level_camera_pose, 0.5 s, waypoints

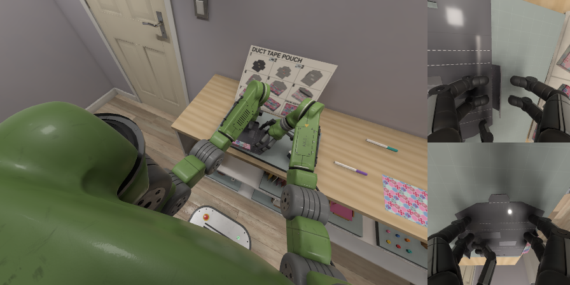R 236 602 397, -36 92 17, -42 0 -91, 99, tips 17 -55 146, 18 60 146, -18 55 147, -18 -55 147. L 193 610 512, 11 96 25, 41 -28 87, 32, tips 19 25 132, 18 -23 131, -18 -23 131, -18 24 131. Base. Camera 647, 0 85 53, 100 0 0
R559651349464592517458500409099t500500500i500500500m500500500r500500500 L548653378511596525541472587032t500500500i500500500m500500500r500500500 B500500500

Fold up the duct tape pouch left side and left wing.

R559653349463591517458500409096t501499500i500496501 L548653378507599515542483589041t500503499i500495500m500495500r500504500
